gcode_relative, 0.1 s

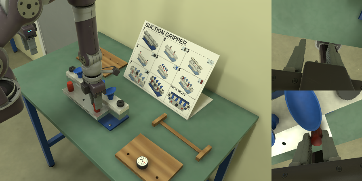R 386 -152 127, 0 0 -100, -19 -98 0, 24. L 349 253 212, 0 0 -100, 0 -100 0, 44. Base. Camera -35 -786 838, 54 53 -65, 70 -71 0

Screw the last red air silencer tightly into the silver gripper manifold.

T1 G91 G1 X0.0 Y0.0 Z0.0 A0.1 B0.0 C-3.2 S18.2
